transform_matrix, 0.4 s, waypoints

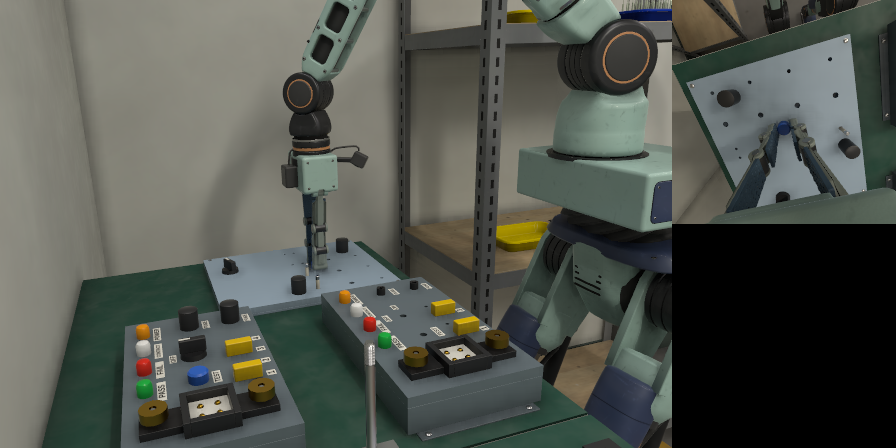R 446 -192 24, 0 0 -100, 1 100 0, 20. Base. Camera 713 704 348, -31 -91 -28, -94 33 -3
matrix: -1.000 0.005 -0.003 0.446 0.005 1.000 0.001 -0.192 0.003 0.001 -1.000 0.024; gripper: 0.020
base: 0.000 0.000 0.000

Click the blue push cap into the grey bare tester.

matrix: -1.000 0.005 -0.002 0.446 0.005 1.000 0.002 -0.189 0.002 0.002 -1.000 0.058; gripper: 0.000
